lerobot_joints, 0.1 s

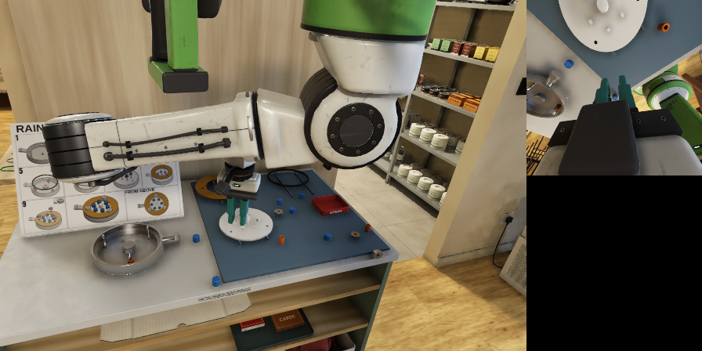R joints -64 78 108 123 -70 -82 -26, 646 10 964, 0 0 -100, -58 -81 0, 19. Torso joints 533. Base. Camera -5 287 1463, 78 -41 -47, -43 -90 7
{"j1.pos": -64.3, "j2.pos": 78.2, "j3.pos": 107.7, "j4.pos": 123.0, "j5.pos": -70.3, "j6.pos": -82.2, "j7.pos": -26.5, "grip.pos": 20, "t1.pos": 532.8, "forward.pos": 0.0, "left.pos": 0.0, "turn_left.pos": 0.0}

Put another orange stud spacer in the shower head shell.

{"j1.pos": -55.4, "j2.pos": 76.3, "j3.pos": 107.3, "j4.pos": 124.0, "j5.pos": -68.8, "j6.pos": -84.0, "j7.pos": -28.6, "grip.pos": 20, "t1.pos": 533.1, "forward.pos": 0.0, "left.pos": 0.0, "turn_left.pos": 0.0}
